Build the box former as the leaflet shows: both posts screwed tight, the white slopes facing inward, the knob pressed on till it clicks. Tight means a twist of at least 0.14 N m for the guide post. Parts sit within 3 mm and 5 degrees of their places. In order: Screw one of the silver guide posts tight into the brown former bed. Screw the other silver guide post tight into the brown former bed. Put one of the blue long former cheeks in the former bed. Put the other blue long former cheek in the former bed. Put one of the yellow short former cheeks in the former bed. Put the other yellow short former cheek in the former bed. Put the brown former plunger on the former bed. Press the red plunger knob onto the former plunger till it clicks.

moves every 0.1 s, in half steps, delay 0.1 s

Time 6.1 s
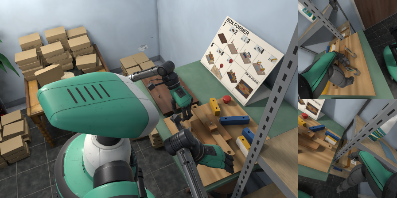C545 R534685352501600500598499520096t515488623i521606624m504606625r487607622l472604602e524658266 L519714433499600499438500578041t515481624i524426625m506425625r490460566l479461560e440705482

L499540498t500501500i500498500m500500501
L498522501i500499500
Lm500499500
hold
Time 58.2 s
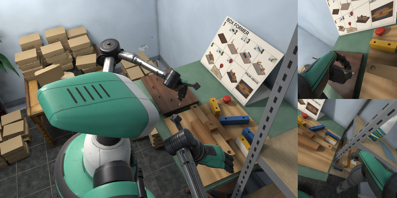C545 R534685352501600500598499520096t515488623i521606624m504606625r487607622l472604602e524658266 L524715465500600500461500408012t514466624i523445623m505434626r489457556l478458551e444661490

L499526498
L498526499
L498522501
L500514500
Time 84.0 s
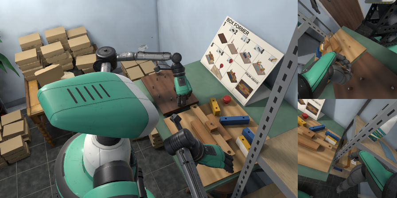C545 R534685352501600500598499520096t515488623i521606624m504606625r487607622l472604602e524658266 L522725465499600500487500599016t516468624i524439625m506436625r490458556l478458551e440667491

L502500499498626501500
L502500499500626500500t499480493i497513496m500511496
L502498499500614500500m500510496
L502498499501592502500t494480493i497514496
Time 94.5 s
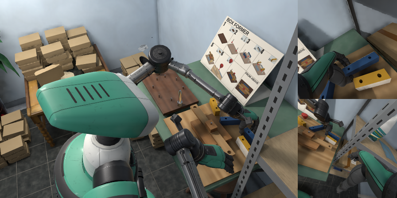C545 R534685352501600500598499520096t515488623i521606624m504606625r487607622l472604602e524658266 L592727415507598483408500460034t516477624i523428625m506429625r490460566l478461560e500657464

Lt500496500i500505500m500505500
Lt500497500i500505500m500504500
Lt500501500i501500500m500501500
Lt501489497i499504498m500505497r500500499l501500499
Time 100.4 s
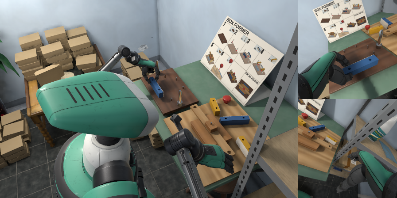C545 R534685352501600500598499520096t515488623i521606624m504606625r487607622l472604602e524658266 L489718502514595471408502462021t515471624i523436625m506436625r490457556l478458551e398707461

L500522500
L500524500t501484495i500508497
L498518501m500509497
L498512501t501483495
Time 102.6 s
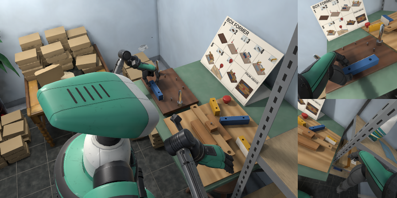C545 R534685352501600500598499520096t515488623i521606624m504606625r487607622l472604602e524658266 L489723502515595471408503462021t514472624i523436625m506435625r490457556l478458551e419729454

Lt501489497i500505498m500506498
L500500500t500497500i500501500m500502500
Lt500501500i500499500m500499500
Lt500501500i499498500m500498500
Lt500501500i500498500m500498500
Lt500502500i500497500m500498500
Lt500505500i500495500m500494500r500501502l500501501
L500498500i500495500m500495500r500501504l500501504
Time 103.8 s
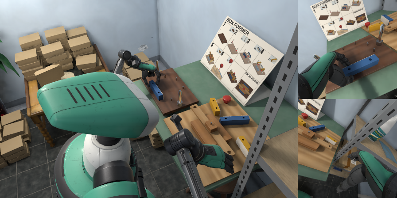C545 R534685352501600500598499520096t515488623i521606624m504606625r487607622l472604602e524658266 L489723502514595471408502462036t515478624i523428625m507428626r490460562l478460555e419729455

L500498500r500500502l500500502
L500490500r500500502l501501503e493494504
L498478501l501501502e483484513
L500458500e480472526
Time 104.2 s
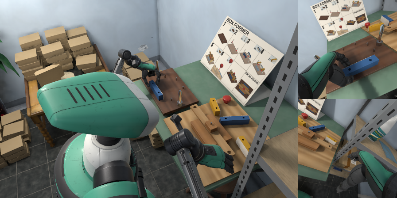C545 R534685352501600500598499520096t515488623i521606624m504606625r487607622l472604602e524658266 L489722502514595471408502462036t515479624i524428625m507428626r490460565l479461559e419728455

L504444499502504499500e478460539
L520432497502514499500e487448556
L530438496502522501500e508452558
L524460497502518501500e533482536
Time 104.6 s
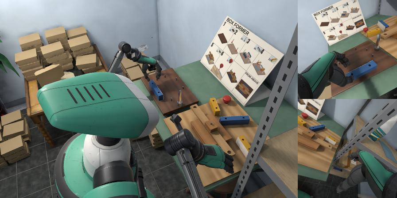C545 R534685352501600500598499520096t515488623i521606624m504606625r487607622l472604602e524659266 L490713501513595472406503466036t515479624i524428625m507428626r490459566l479461560e415721462

Le548516509
Le554534493
Le558532492
Le558528492
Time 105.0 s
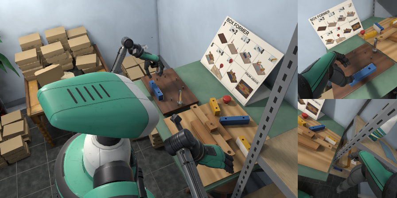C545 R534685352501600500598499520096t515488623i521606624m504606625r487607622l472604602e524659266 L493708501510595472404503473036t515479624i524428625m507428626r490459566l479461560e423721467

Le560524492
L520494497502516501500t500503500i500497500m500497499
L556484493507542502500e507456546
L587482486511568503500t500502500e480412576
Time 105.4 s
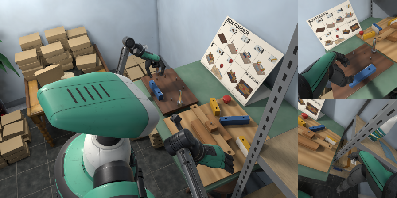C545 R534685352501600500598499520096t515488623i521606624m504606625r487607622l472604602e524658266 L496707501508596472402503480038t515480624i524427625m507427625r490459566l479461560e434725466

L606490479513584501500e481382588
L605496475512584497500e509382576
L591500475511574495500e533398557
L578496474509566493500
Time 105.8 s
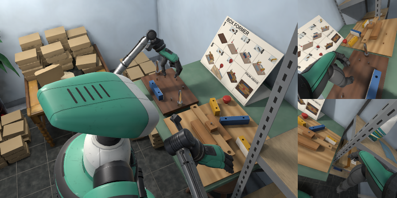C545 R534685352501600500598499520096t515488623i521606624m504606625r487607622l472604602e524658266 L515705497493598480406501535041t515481624i524425625m507425625r490459566l479461560e433704482

L564498476509558493500
L552496479506548492500
L543498482504540493500
L541498482502536493500e559494502
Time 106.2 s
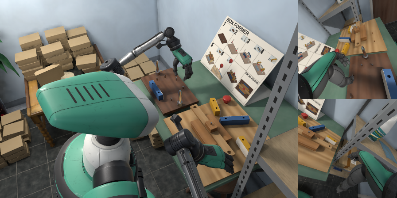C545 R534685352501600500598499520096t515488623i521606624m504606625r487607622l472604602e524658266 L527705492490599489426500567041t515481624i524425625m507425625r490459566l479461560e441687489

L543498482502538493500e573516494
L558498471504554491500e605524481
L577496456507574488500e629506472
L591496439507580488500e631480465
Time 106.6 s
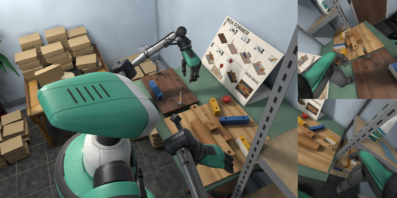C545 R534685352501600500598499520096t515488623i521606624m504606625r487607622l472604602e524658266 L537705488493600494452502588041t515481624i524425625m507425625r490459566l479461560e457688488

L593498430505572488500e618464461
L594500420504552491500e601458459
L594500411502534493500e590462452
L590504404501518496500e581478448
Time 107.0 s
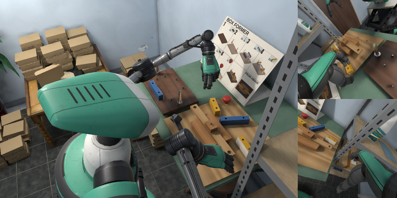C545 R534685352501600500598499520096t515488623i521606624m504606625r487607622l472604602e524658266 L556705473498600499495501600041t515481624i524425625m507425625r490459566l479461560e481682480

L585506397
L578512393
L573514390
L561524398
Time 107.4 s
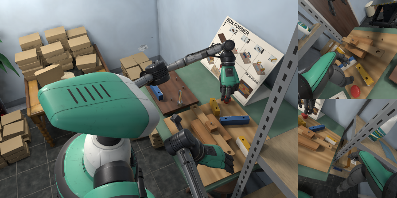C545 R534685352501600500598499520096t515488623i521606624m504606625r487607622l472604602e524659266 L571706455499600499501501600041t515481624i524425625m507425625r490459566l479461560e497679468

L547538410
L532546435
L519550457
L509540479
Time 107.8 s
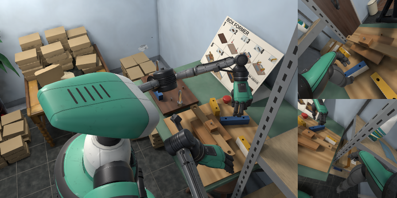C545 R534685352501600500598499520096t515488623i521606624m504606625r487607622l472604602e524658266 L581714436499600499501501600041t515481624i524425625m507425625r490459566l479461560e505681458

L504530493
L500514500
hold
hold
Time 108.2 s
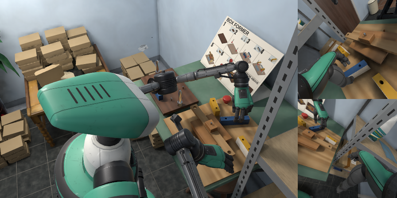C545 R534685352501600500598499520096t515488623i521606624m504606625r487607622l472604602e524658266 L582719434499600499501501600041t515481624i524425625m507425625r490459566l479461560e505684457

L500506500
L500514500
L500526500
L498532501
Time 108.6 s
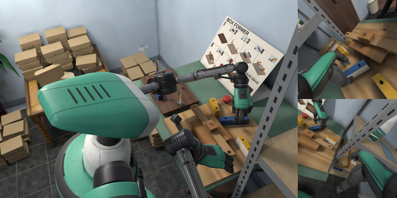C545 R534685352501600500598499520096t515488623i521606624m504606625r487607622l472604602e524659266 L582721434499600499500501600041t515481624i524425625m507425625r490459566l479461560e505685457

L498530501
L498520501
Le499496502
hold
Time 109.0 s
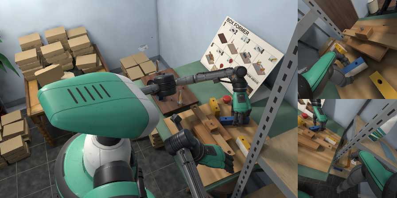C545 R534685352501600500598499520096t515488623i521606624m504606625r487607622l472604602e524659266 L582727434499600499501501600041t515481624i524425625m507425625r490459566l479461560e504687457

L500498500
Lt500496500i500503500m500502500
Lt500491500i500508500m500508500
L500500500t500489500i500511500m500511500
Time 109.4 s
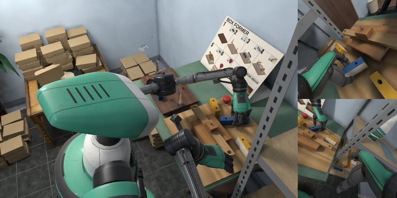C545 R534685352501600500598499520096t515488623i521606624m504606625r487607622l472604602e524658266 L582727434499600499501501600038t515479624i524427625m507426625r490459566l479461560e504687457

Lt500495500i500505500m500509500
Li500504500
Lt501494498i499503499m499501499
Lt502482494i499509497m499506497r500500498l500500498
Lt503472490i498513496m499511495r500500497
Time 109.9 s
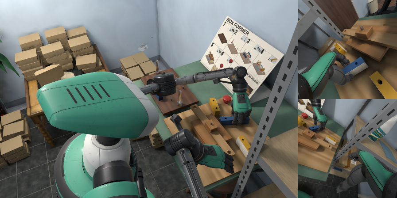C545 R534685352501600500598499520096t515488623i521606624m504606625r487607622l472604602e524658266 L582727434499600499501501600024t515474625i524435626m507435625r490459566l479461560e504687457

Lt503472489i498514495m500512495l501500497
Lt503471489i498515495m500513495r500500497
Lt503472489r500500497l501500497
L500490500t503473490m499513495
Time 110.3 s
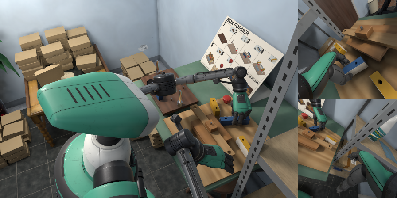C545 R534685352501600500598499520096t515488623i521606624m504606625r487607622l472604602e524658266 L582727434499600499500501600021t515470624i524435625m507435625r490460562l479461556e504687457

L500478500t502475491i498514496m499512495r500500497l500500498
L500462500t502477492i498513496m499511496l500500498
L499456498t502478492i498512496m499510496r499499497l500500498
L500458500t502479493i498511496l500499498
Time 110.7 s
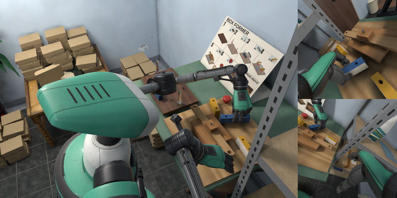C545 R534685352501600500598499520096t515488623i521606624m504606625r487607622l472604602e524658266 L582722434499600499501501600021t515471624i524435625m507435625r491460559l479461553e504685457

L499470498t502481494i498510497m499509497
L498482501r500499499l500499499
Ll500499499
hold
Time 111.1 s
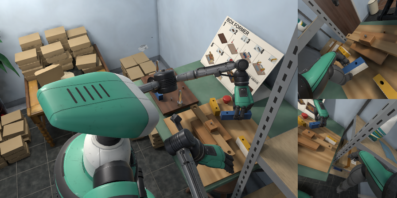C545 R534685352501600500598499520096t515488623i521606624m504606625r487607622l472604602e524658266 L582717434499600499501501600021t515471624i524435625m506435625r490459557l479459552e505683457

Lr500499499l500499499
hold
L499496504500498500500r500499499
L500492515500492500500
L497488534500482500500
L491484558500470500500
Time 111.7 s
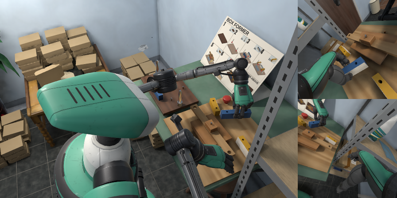C545 R534685352501600500598499520096t515488623i521606624m504606625r487607622l472604602e524658266 L582716436499600499497501600021t515471624i524435625m506435625r490457556l478458551e505683458

L486480585500454500500
L480478605500440500500
L470482616500430500500e416506580
L459484620500426500500
